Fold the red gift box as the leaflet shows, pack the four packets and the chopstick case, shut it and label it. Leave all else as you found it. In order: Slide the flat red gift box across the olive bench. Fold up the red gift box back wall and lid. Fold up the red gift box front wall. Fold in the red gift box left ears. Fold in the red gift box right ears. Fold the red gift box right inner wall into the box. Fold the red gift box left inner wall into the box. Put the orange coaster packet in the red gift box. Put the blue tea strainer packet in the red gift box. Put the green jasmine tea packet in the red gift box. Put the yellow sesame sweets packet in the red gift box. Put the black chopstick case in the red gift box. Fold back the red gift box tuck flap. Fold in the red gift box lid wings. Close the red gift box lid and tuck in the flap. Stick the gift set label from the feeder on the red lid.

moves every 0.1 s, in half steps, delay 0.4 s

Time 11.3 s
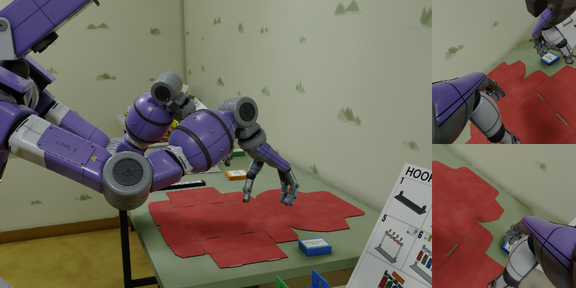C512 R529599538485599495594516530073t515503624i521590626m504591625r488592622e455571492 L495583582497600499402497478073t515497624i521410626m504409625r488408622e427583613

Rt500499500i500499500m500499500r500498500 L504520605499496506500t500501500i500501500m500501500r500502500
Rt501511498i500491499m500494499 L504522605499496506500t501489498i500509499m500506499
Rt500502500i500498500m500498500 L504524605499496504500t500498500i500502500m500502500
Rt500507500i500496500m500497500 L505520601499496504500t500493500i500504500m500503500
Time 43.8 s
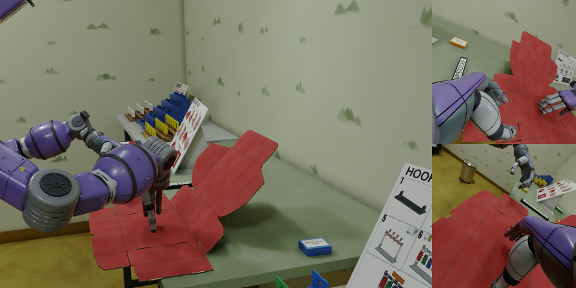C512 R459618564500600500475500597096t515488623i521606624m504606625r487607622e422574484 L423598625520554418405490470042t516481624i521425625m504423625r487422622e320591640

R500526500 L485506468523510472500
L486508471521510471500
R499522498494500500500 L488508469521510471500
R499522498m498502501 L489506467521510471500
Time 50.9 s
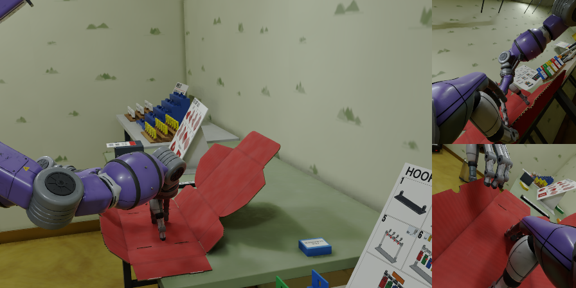C512 R461623566501600502475498597096t515491623i521606624m501609625r487607622e422576487 L429607580562574474431567528054t516491625i521422625m504423625r487422622e316611596

Rm504494502 L538522512505490512500e538492526
Rm504494502 L513510504501498502500e509494526
Rm505493502 L488496498499504496500t495493499e482496530
Rt501501500 L463488491498510487500t496495499e449494543
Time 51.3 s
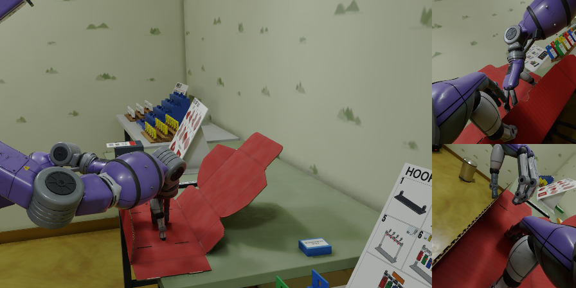C512 R461623566501600502476498597096t515491623i521606624m501610625r487607622e422576487 L443608584549586487416551520047t517484624i521422625m504423625r487422622e334611600

Rm505492502 L446484486496516478500t497497500e424488550
L436482485493520475500t498499500e412482548
Rm505491502 L436476485492518477500t499500500e419478546
L455458490494512486500t500501500e458486529
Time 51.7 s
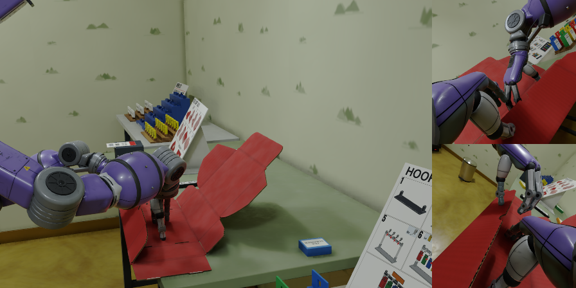C512 R461623566501600502476498597096t516491623i521606624m502609625r487607622e422576487 L443608585549586488416550519042t514480624i521422625m504423625r487422622e331610607

Rm505490502 L478444496t501502500e498496512
Rt500502500m504490503 L494460498t501503500e511500503
Rm504489503 Lt502504500e506500500
hold
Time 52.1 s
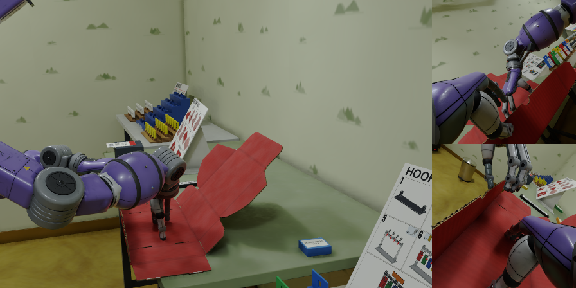C512 R461623566501600502476498597096t516490623i521606624m503609625r487607622e422576487 L431602581561577478428564526042t512479624i521422625m504423625r487422622e317607615

Rm504488503
hold
hold
Rm504487502 L501502498
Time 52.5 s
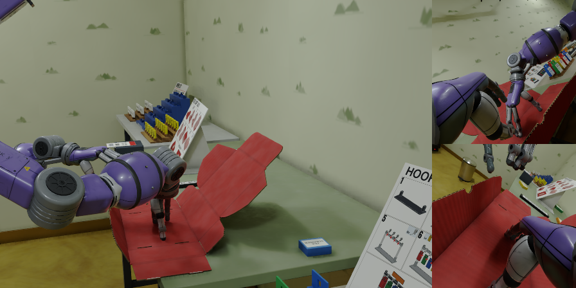C512 R461623566501600502476498597096t516490623i521606624m504609625r487607622e422576487 L429595581561576477429565527045t514483624i521422625m504423625r487422622e318607615

Rt499502500
hold
Rm503487502
hold
Rm503487503
hold
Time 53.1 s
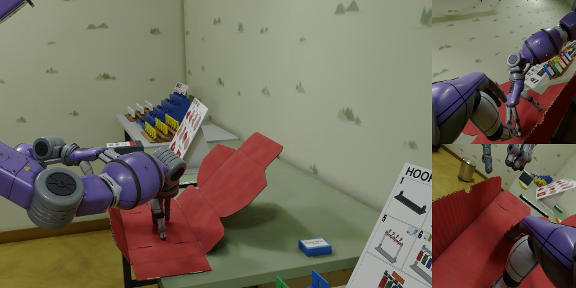C512 R461623566501600503476498597096t516490622i521606624m505607625r487607622e422576487 L429595580561576477429565527046t514484624i521422625m504423625r487422622e318607615

Rt499502501m502487503
hold
Rm502486502
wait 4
Rt499503500
hold
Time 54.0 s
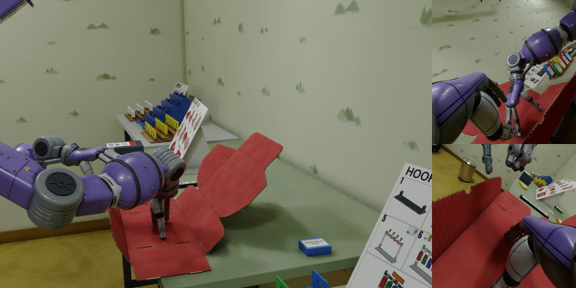C512 R461623566501600503476497597096t515490623i521606624m504606625r487607622e422576487 L429595580561576477429565527046t514484624i521422625m504423625r487422622e318607615

hold
Rt500503501
hold
hold
hold
hold
Rm502487503
hold
hold
hold
hold
Rm502487502
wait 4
Rt500502500
L512500508498496508500i500501500r500504500
L529498521490490518500t501491500i500505500m500503500
Rt501503501 L533496529486488527500t501498500i500502500m500502500r500502500
L524496530482486530500t501494500i500503500m500502500r500501500
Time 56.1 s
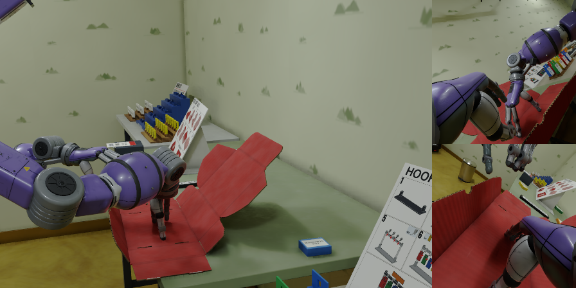C512 R461623566501600503476497597096t515490623i521606624m504606625r487607622e422576487 L429595580561576477429565527046t514484624i521422625m504423625r487422622e318607615

L513496533482486530500t501484497i500510499m500506499
L506502535484486531500t500501500i500501500m500501500
L521506548485486529500
L552508564485486529500
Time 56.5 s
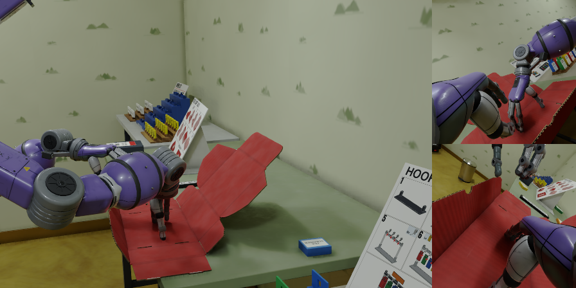C512 R461623566501600503476497597096t515490623i521606624m504606625r487607622e422576487 L434595586549583474417554515040t515479624i521425625m504425625r487425622e329608614

Rt501502501 L572510578485486529500
L579512583485486529500
Rt501502500 L574514581486486527500
L573516583486486527500
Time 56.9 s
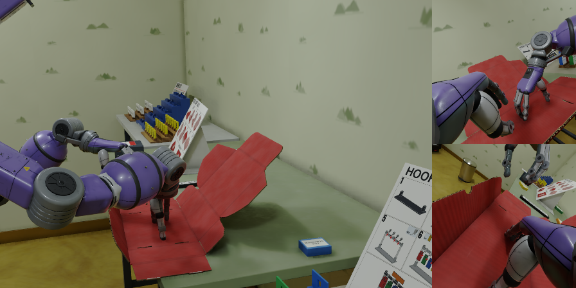C512 R461623566501600503476498597096t515491623i521606624m504606625r487607622e422576487 L438596596533589467406535500038t515479624i521427625m504426625r487425622e340605618

Rm502488502 L574516581486486527500
L575514577487486528500
L576516573487486528500
L573516570489488524500
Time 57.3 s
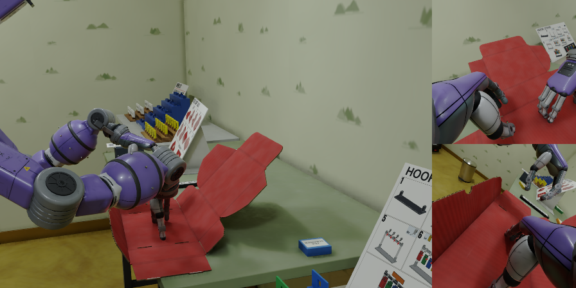C512 R461623566501600503476498597096t515490623i521606624m504606625r487607622e422576487 L454599613518590459402514488039t515480624i521426625m504426625r487425622e357596624

L569520561490490518500
L566530543495492511500
L553534525
L529520509
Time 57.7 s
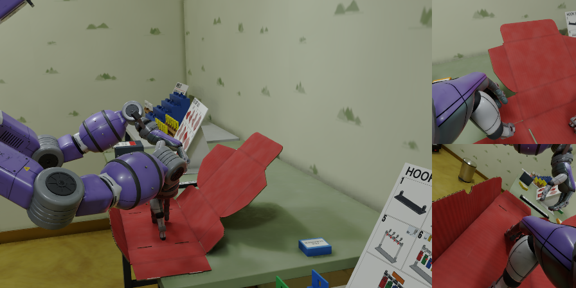C512 R461623566501600503476498597096t515491623i521606624m504606625r487607622e422576487 L469602629504587450403492479039t515480624i521426625m504426625r487425622e376581628

hold
L504504501
L502504501502500501500
hold
